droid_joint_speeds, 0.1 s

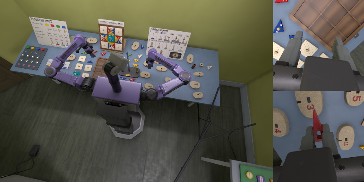R joints 101 58 78 118 -54 -100 0, 442 -200 155, 0 3 -100, 100 0 0, 17. L joints 165 84 26 116 -41 -101 1, 440 356 243, 13 -22 -97, -86 -52 0, 58. Torso joints 748. Base. Camera -281 -205 1331, 35 7 -93, 18 -98 -1

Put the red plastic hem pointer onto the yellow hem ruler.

[0.04, -0.64, 0.12, -0.16, 0.15, 0.00, 0.47, 1.00, 0.00, -0.01, 0.00, 0.00, 0.01, 0.00, 0.00, 0.38, -0.002, 0.000, 0.000, 0.00]
